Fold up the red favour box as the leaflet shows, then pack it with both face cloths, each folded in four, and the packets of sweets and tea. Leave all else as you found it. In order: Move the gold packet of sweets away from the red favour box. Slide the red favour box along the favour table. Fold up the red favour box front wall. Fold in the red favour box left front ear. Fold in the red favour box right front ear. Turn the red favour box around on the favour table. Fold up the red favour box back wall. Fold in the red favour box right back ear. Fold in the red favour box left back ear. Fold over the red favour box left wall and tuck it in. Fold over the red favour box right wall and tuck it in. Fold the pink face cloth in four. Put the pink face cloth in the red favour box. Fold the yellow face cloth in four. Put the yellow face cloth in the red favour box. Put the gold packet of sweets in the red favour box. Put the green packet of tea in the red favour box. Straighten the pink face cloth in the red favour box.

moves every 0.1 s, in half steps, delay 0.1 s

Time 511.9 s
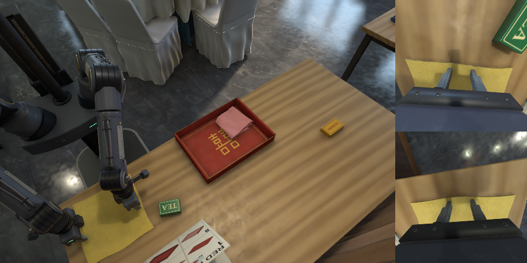C556 R377731295500600500449500586044e328621329 L423731323500600500551500414044e420628388

R500504502500500500496 L500506504500500500496
L500504504
hold
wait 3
R498504502500500500496 L500506502500500500496
hold
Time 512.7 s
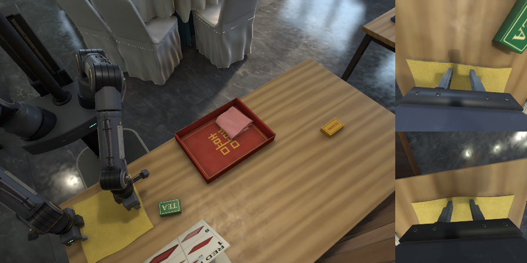C556 R377731295500600500449500586040e328621329 L423731323500600500551500414040e420628388

R498504502500500500497 L500504504
hold
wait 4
R498504502500500500505 L500506502
hold
hold
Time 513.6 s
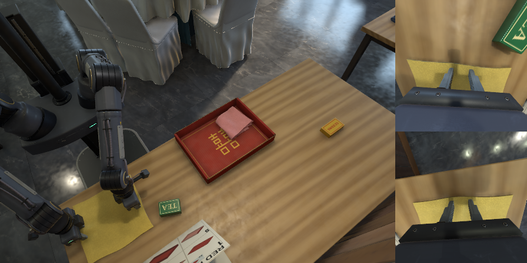C556 R377731295500600500449500586034e328621329 L423731323500600500551500414036e420628388

L500504504
R498504502500502502497
hold
R498506502500500500500
L500506502
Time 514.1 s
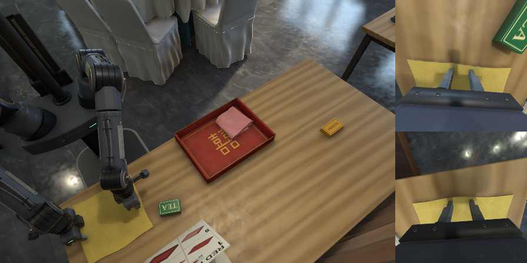C556 R377731295499600500450499586039e328621329 L423731323500600500551500414036e420628388

R498504502
hold
hold
L500504504
hold
hold
hold
L500506502
hold
hold
L500504502
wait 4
L500506504
hold
hold
L500504502
hold
L500506502
hold
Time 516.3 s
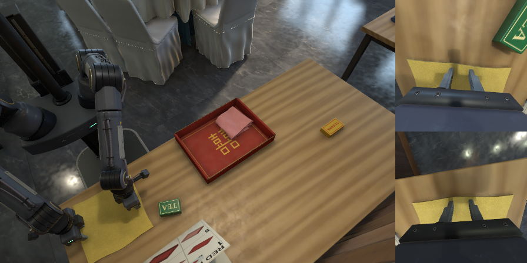C556 R377731295500600500449500586036e328621329 L423731323500600500551500414036e420628388

hold
hold
L500504504
hold
hold
L500506502
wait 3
L500504502
hold
hold
R498504502500500500496 L500506504500500500496
hold
R500504502 L502504504
hold
L500506502502500498497
hold
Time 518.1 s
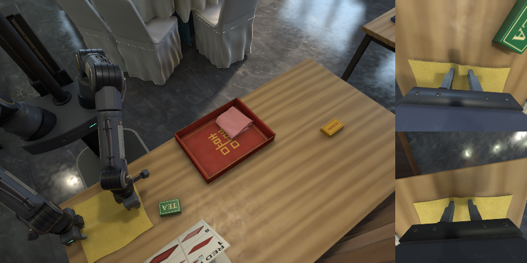C556 R377731295500600500449500586032e328621329 L423731323500600500551500414032e421628388

R498504502500500500496 L500504502500500500497
hold
R500506502500500500496 L500506504500500500497
hold
R498504502500500500497
